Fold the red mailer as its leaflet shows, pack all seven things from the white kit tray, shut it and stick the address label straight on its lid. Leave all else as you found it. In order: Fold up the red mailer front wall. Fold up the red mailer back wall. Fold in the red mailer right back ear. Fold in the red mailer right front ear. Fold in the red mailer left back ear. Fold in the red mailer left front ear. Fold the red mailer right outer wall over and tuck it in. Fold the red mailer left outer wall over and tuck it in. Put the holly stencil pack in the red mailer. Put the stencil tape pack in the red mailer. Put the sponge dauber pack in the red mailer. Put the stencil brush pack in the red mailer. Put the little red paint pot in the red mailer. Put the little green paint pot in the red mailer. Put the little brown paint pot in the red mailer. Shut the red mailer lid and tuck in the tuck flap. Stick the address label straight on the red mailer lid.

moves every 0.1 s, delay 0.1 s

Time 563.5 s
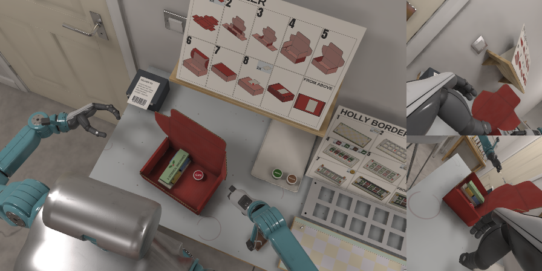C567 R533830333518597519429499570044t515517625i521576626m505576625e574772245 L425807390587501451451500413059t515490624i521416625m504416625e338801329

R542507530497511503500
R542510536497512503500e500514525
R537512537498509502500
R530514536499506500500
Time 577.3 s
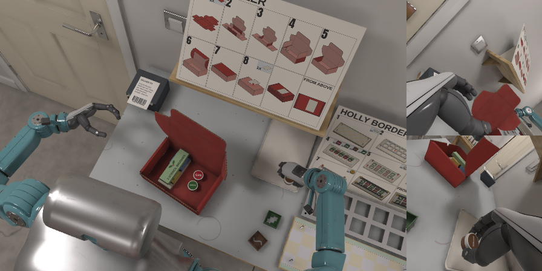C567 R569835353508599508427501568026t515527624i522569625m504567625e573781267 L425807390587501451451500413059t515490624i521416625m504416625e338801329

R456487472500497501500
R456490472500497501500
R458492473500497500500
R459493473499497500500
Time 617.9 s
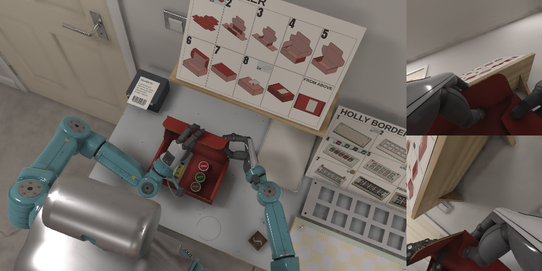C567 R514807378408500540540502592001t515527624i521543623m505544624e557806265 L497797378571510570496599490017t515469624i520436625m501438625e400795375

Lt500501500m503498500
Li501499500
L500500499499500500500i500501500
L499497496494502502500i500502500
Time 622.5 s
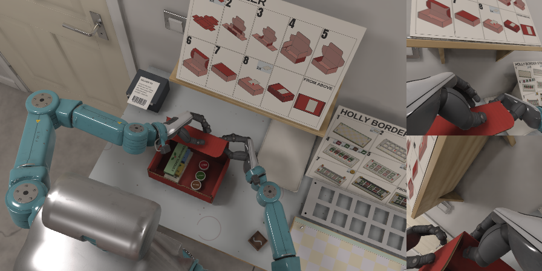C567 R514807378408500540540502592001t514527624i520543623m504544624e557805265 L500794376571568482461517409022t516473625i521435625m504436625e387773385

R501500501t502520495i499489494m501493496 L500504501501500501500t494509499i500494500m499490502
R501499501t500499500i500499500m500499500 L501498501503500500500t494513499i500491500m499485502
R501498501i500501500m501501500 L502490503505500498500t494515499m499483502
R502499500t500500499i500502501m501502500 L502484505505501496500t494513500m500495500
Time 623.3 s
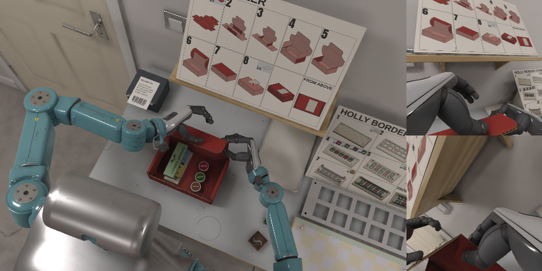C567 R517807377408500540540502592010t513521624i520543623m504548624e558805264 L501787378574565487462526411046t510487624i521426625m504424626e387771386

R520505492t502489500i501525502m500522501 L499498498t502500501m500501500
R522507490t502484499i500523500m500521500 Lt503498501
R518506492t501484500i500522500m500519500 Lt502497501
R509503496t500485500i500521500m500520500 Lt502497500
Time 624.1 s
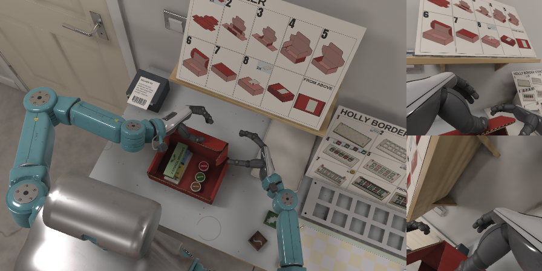C567 R527810373408500540540502592092t515490624i521597626m504597626e558805260 L501786377575565487462526411041t515482625i521426625m504426626e387771386

Rt500503501
R500500500t500504501
hold
R501500499500499499500 Lt499501500
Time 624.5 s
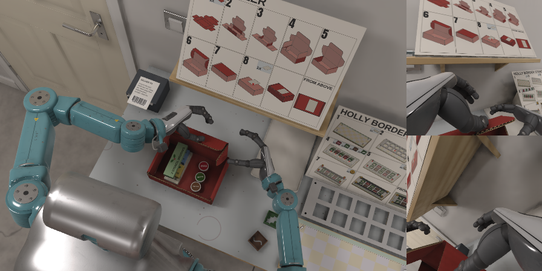C567 R527810373408500540540502592091t515493625i521599625m504599626e558805260 L501786377575565487462526411039t516480624i521426625m504426626e387771386

R503502496504496494500
R506504492508493489500
R508505489510492486500
R508504489510491486500
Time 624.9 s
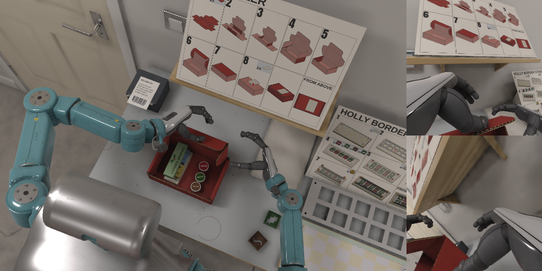C567 R528811370406507534533491594090t515495625i521599625m504599626e557806260 L501786377575565487462526411039t515480624i521426625m504426626e387771386

R506504489510491486500
R504504490510491486500
R503505490510491486500
R502505491510491486500
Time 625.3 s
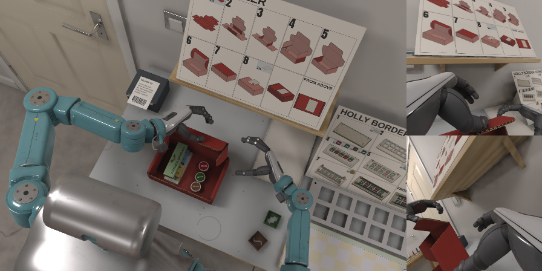C567 R530814365406523524517471594090t515495625i521599625m504599626e557806262 L501786377575565487462526411039t515480624i521426625m504426626e387771386

R500505491510491486500e504495506
R499505491510490486500
R499505491510491486500
R498505491510491486500
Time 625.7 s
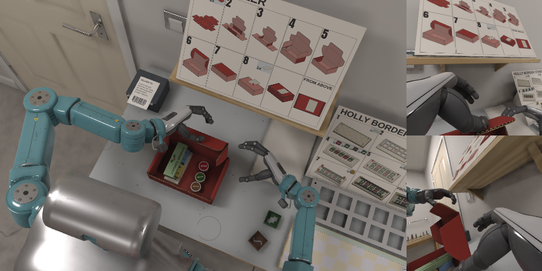C567 R531817361409539516497456590090t515495625i521599625m504599626e558804264 L501786377575565487462526411039t515481624i521426625m504426626e387770386

R498505490509491486500
R498506490509491486500
R497507490510491486500
R496507490510491486500
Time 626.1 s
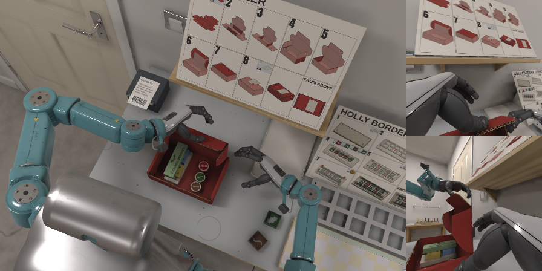C567 R530820357417555511476447581090t515495625i521599625m504599626e559803265 L501786377575565487462526411039t515481624i521426625m504426626e387771386

R496507490510491486500
R496508490510490486500
R495508490510491487500
R494509490510491487500
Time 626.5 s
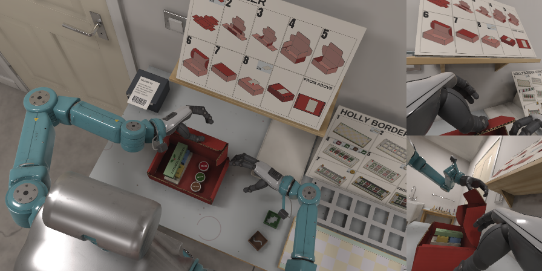C567 R529824352429569510454442568090t515495625i521599625m504599626e560803265 L501786377575565487462526411039t515481624i521426625m504426626e387771386

R494511490510491486500
R493512491509491486500e504496496
R492513491509491486500
R491514491510491486500
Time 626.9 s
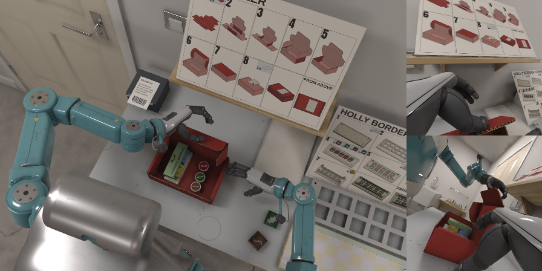C567 R527829348442581513435445552090t515495625i521599625m504599626e561802263 L501786377575565487462526411039t515481624i521426625m504426626e387771386

R490516491510491486500
R490516492509491487500
R494509496506494492500
R498503499
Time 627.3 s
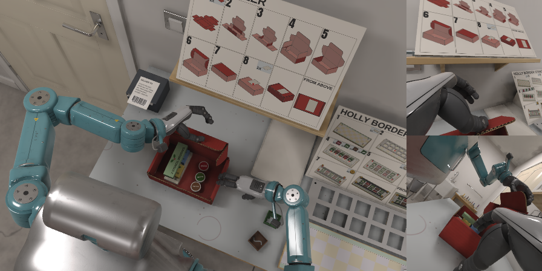C567 R523835345456588518419453536090t515495625i521599625m504599626e561802261 L501786377575565487462526411040t515481624i521426625m504426626e387771386

hold
hold
R501503499
R501507499
R500508500
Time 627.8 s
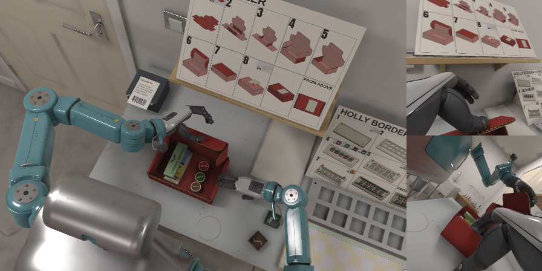C567 R523836345457588519419453535090t515495625i521599625m504599626e561802261 L501786377575565487462526411040t515481624i521426625m504426626e387771386

R500506500
R500504500
Rm500499500
Ri500499501m500498500
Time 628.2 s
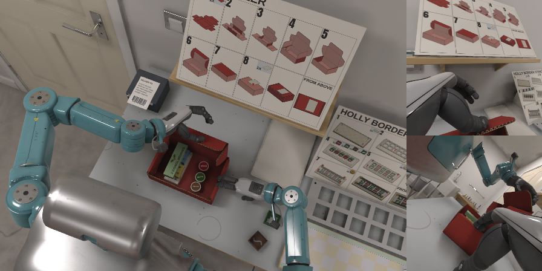C567 R523838345456588519419453534091t515495625i521600625m504601625e560803261 L501786377575565487462526411039t515481624i521426625m504426626e387771386

Lt500501500
Rm500497500
R500503500
R501505500i500498501 L499501499
R501506499m500496501 L497505493499501501500
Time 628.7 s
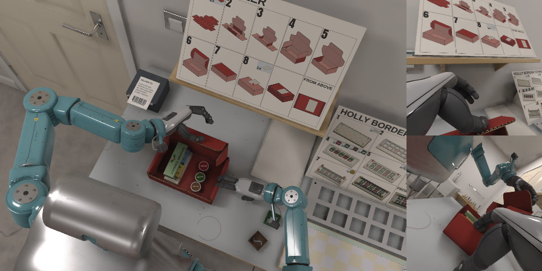C567 R523838345456588519419452534091t515495625i521601625m504601625e560803261 L501786377575565487462526411040t515481624i521426625m504426626e387771386

L493511483497501503500
R500505500i500495500m500494501 L491517476495502504500
Rm500493501 L490522475496502504500e499508497
Ri500495500 L491525478497502505500
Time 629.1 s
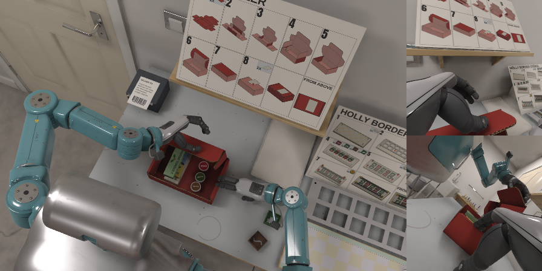C567 R523839345456587519419451534092t515495625i521601625m504602625e560803261 L498791369572567482459520411039t516481624i521426625m504426626e386773386

Ri500495501m500493501 L493526482497503505500
Ri500495501m500493501 L496526486497505504500
L497524490499505503500t497500500
Rm500492501 L498521494502504502500
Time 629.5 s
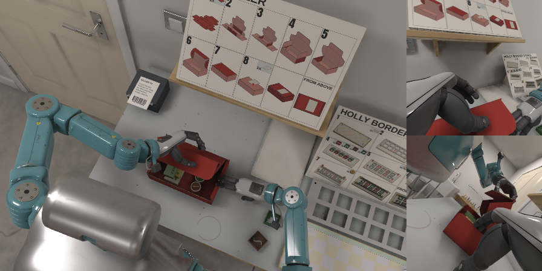C567 R523838345455587520420451534091t515495625i521600625m504601625e559803261 L495802361567570475453514413041t517482624i521426625m504426626e385777384

Ri500495501 L499519496503503500500t496499500
Rm500492501 L500514499t495498500e497507497
L500508501t495497499
Ri500495502m500491501 L501503503501500500500t494496499
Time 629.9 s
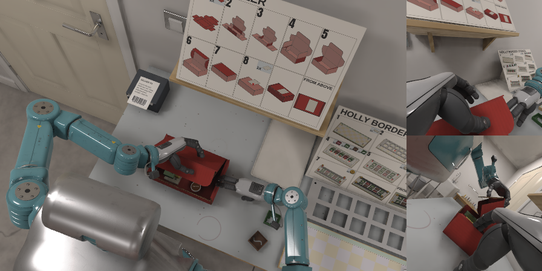C567 R523838345455587520420451534090t515495625i521600625m504601625e559803261 L494807359566571474450516415043t518484625i521426625m504426626e384781382

hold
Lt494495499
Ri500494501 Lt494495499
Rm500491501 Lt493495499
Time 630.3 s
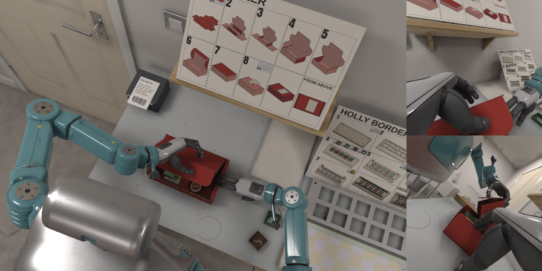C567 R523838345455587520420451534090t515495625i521600626m504601625e559803261 L494808359565571474450516415042t517483624i521426625m504426626e384781382

Rm500490501 Lt493495499
Lt493495499
hold
Lt493495499
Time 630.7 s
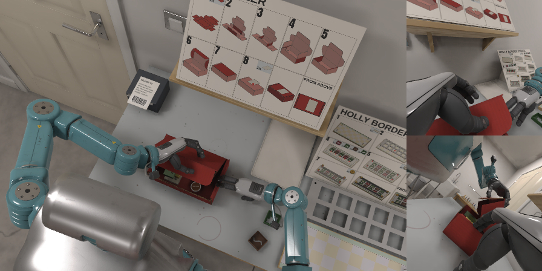C567 R523838345455587520420451534090t515495625i521599625m504600625e559803261 L494808359566571474450516415040t516481624i521426625m504426626e384781382

hold
hold
hold
Rm501490501 L499509499503502499500
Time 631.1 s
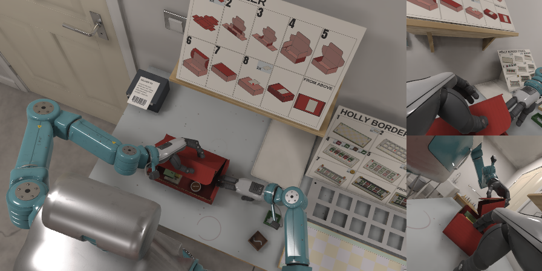C567 R523838345455587520420451534090t515495625i521599625m504600625e559803261 L494808359566571474450516415039t515480624i521426625m504426626e384781382

L498515494505505498500
L497518492508506495500t494497500
Ri501496501 L497517493512506492500t494498500
Rm500489500 L497517494513506491500
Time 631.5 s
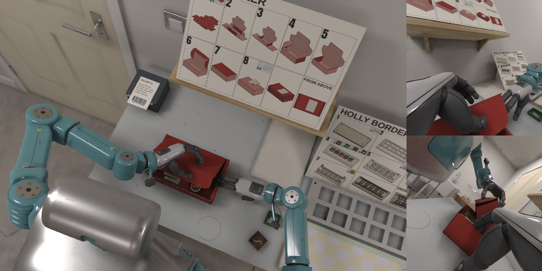C567 R523838345455587520420451534090t515495625i521599625m504600625e559803261 L493812355568569475445525420039t514480624i521426625m504426626e382785380

L497517495513506491500e486518486
L498516497512505492500t495497499
Ri500496501 L499514498509504493500
L500509501506503496500t496497499
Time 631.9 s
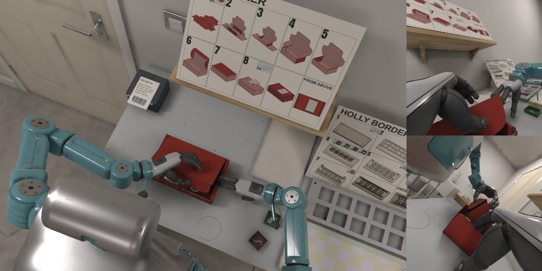C567 R523838345455587520420451534090t515495625i521599626m504600625e559803261 L492818352574565481443544431040t514481625i521426625m504426626e376793375

hold
hold
R502508500500500502500 L500507502504499497500t496497499
R502510500502500506500 L499512499507499494500
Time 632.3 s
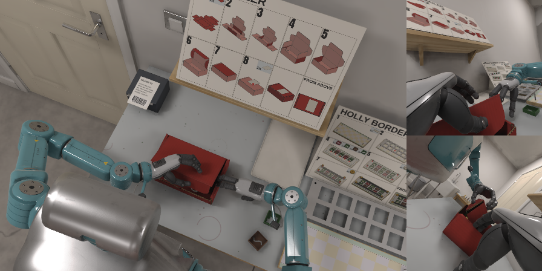C567 R523838345455587520420451534090t515495625i521599626m504600625e559803261 L491819351575563481443548434040t514481624i521426625m504426626e375795373

R501509500 L499515498508500493500t497497499
R501507500500501500500i500496500 L499515498508500494500
L499512498502499499500
R502505500 L499507499495499505500t497498500e503496506
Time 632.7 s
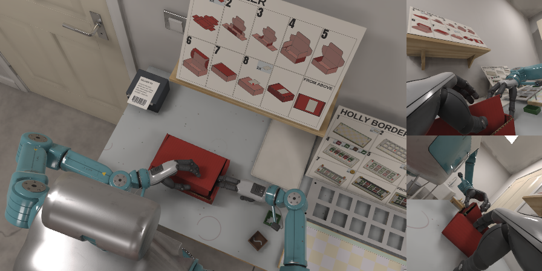C567 R523839345449583523424444532089t515495625i521599625m504599625e558805261 L490825349580558487447559439039t514480624i521426625m504426626e372802366

R504499499497500497500i500497501 L500505499490500510500
R506491497497500495500 L501506499487500512500t498498500
R505484492497500493500 L501506498485500513500m499502499
R500481487497500493500i499500500 L500506498485500513500t502501501m499504499
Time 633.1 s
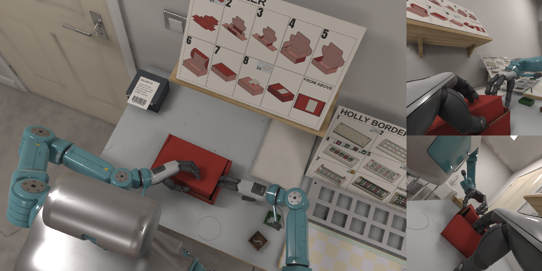C567 R524837344453586521421448534085t515495625i521596626m504593626e559804260 L490827348572566478441541430039t512479624i521426625m505423626e374799370

R491483487497500493500i500502500m500505500 L499505498486500512500t503502501e512481516
R486488490497500494500i500503500m500509500 L500505499488500511500t503502500m500505499
R489493494498500496500m500509500 L500503500493500507500
Lm500504499
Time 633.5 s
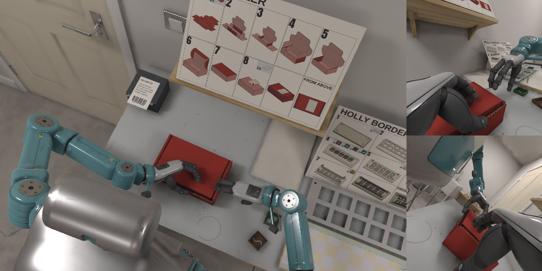C567 R521831339461591517417458536088t515495625i521599626m504596626e563799256 L490829347561571465436517425039t515480624i521426625m504425625e379792376

hold
hold
L500503500504500496500
L499506498508500492500m499500500
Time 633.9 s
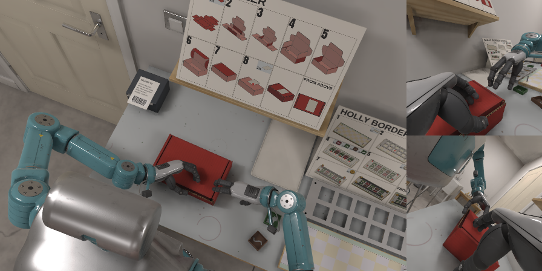C567 R521831339462591517417458536090t515495625i521599626m504599626e563798255 L490829347560571465436517425038t515481624i521426625m504428625e379791376

L498508498511500491500m500498501
L499509498511500491500
L500508499510500491500m500498501
L500507500509500492500
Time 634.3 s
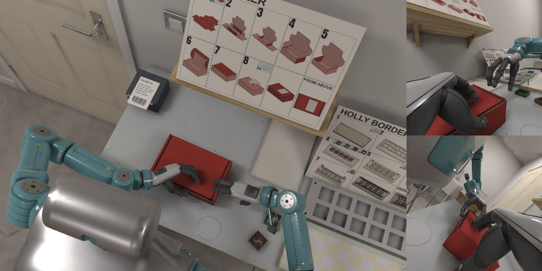C567 R521831339462591517417458536090t515495625i521599626m504599626e563798255 L490832346569568475439536429039t515481624i521426625m504427625e375798370

L500506501m500498500
L500505501502500498500
hold
Lm499499501
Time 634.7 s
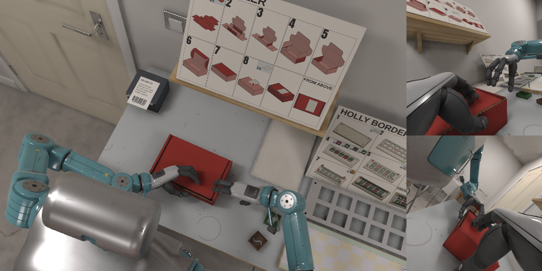C567 R521831339462591517417458536090t515495625i521599626m504599626e563798255 L490833346573565479442545432039t515481624i521426625m505426624e373803365

hold
hold
Lt501495500
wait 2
Lt501493500
Lt501491500
Lt501489500
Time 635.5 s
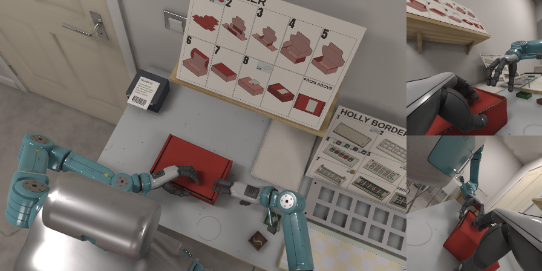C567 R520831339462591517417458536090t515495625i521599626m504599626e563798255 L489833347574565480442545432036t516477625i521426625m505424625e372803365

Lt501489500
Lt500492499
Lt500497498
hold
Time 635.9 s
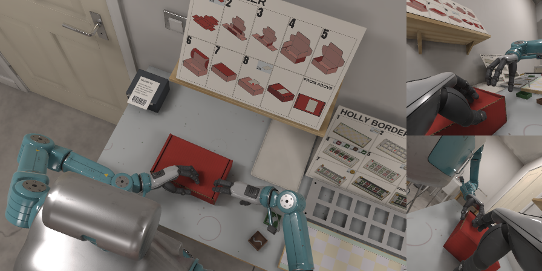C567 R520831339462591517417458536090t515495625i521599626m504599626e563798255 L489834347574565479442545432030t516470625i521426625m505423626e372803365

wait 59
Lt498506501
Lt498510501
Lt497513501
Lt499503500
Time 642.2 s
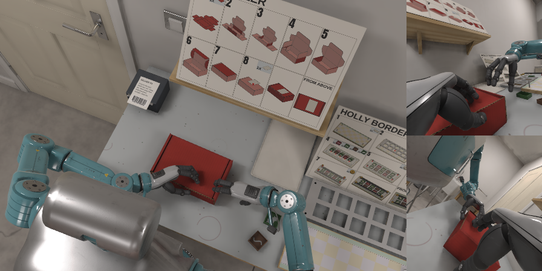C567 R521831339462591517417458536090t515495625i521599626m504599626e563798255 L490833347574565480442545432035t515475625i521426625m505424625e373803365

Lt500497500
Lt501494500
hold
hold
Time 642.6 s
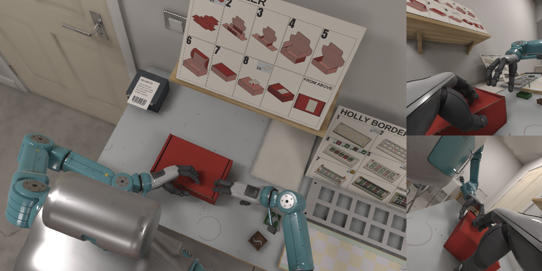C567 R521831339462591517417458536090t515495625i521599626m504599626e563798255 L490833347574565480442545432037t515477625i521426625m505424625e373803365

hold
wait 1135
L500501500t500506500i500499500
L499499499m499502500
L499496497e502496504
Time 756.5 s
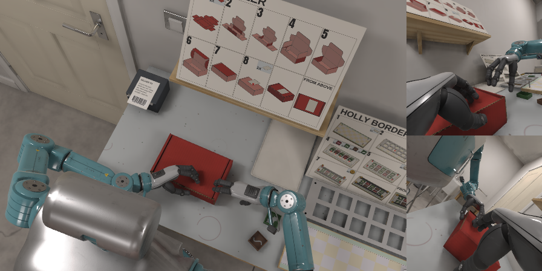C567 R521831339462591517417458536090t515495625i521599626m504599626e563798255 L490833347574565480442545432036t515476625i521426625m504423626e373803365

L499493496
L499488497
L498486497
L499490498m500499500
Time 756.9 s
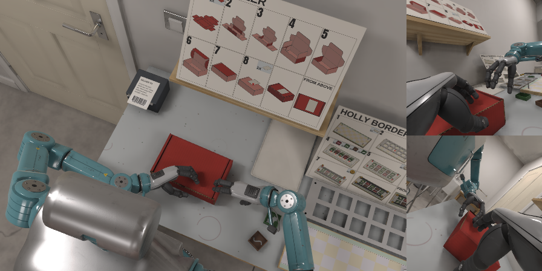C567 R521831339462591517417458536090t515495625i521599626m504599626e563798255 L489831345573565479442544432041t515481625i521425625m504425626e373801367

hold
hold
hold
L487490512t500493500i500505500m501506500
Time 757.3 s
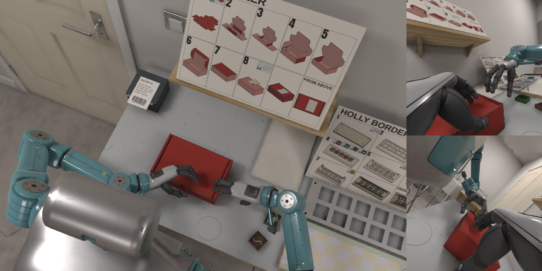C567 R521831339462591517417458536090t515495625i521599626m504599626e563798255 L489828345573565479442544432041t515481625i521425625m504424626e373800367

L475482523
L468482529502498500500i500505500m500506500e465470505
L468487530504495501500t500496499m500502499
L468491531506493501500t501489497i499508498m500504498
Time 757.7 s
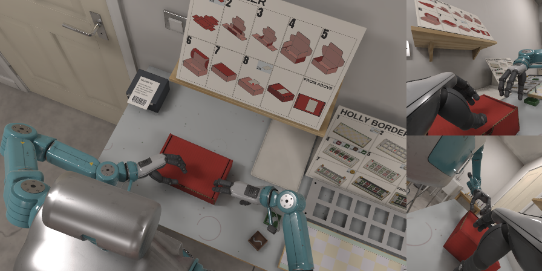C567 R520831339462591517417458536090t515495625i521599626m504599626e563798255 L478822354573565482443545431029t515475625i521430625m504431626e363792369

L468494531508492501500t500497499i500502499m500501499
L468496532509491502500t500494499i500504499m500503500
L469497533509491502500t499505501i500498501m500500501e476480490
L471498531510491501500t500505501
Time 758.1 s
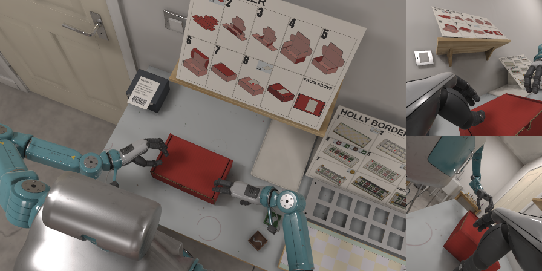C567 R521831339462591517417458536090t515495625i521599626m504599626e563798255 L465819368573568499450552431019t515468623i521435624m504433625e349784365

L472500528510490501500
L474502525511488502500
L476502524512488502500
L478504523512488502500
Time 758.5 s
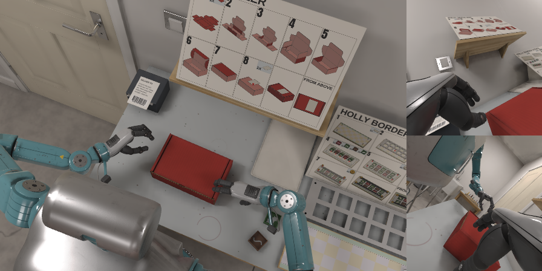C567 R521831339462591517417458536090t515495625i521599626m504599626e563798255 L453819381570569520459562433025t515473624i521433625m504433625e342778361

L479505522512487502500
L481507521512487502500
L483507520513488502500e504507501
L486508520513488503500
